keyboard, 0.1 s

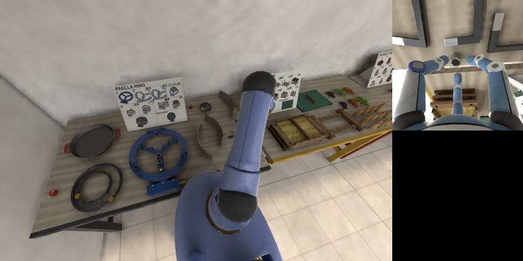R 350 750 520, 0 100 0, 33 0 94, 40, tips 0 -28 147, 24 14 147, -24 14 147. Base. Camera 807, 0 81 59, 100 0 0

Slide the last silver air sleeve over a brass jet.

> x1
